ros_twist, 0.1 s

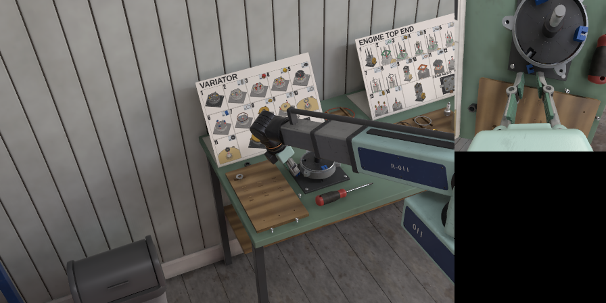R 204 -615 38, -38 -9 -92, -22 98 0, 23. Base. Camera 714 546 1120, -20 -76 -62, -94 33 -11

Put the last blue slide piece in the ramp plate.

twist: {linear: {x: -0.006, y: 0.007, z: -0.011}, angular: {x: 0.00, y: 0.00, z: 0.00}}
gripper: {position: 0.023}
cmd_vel: {linear: {x: 0.000, y: 0.000}, angular: {z: 0.00}}
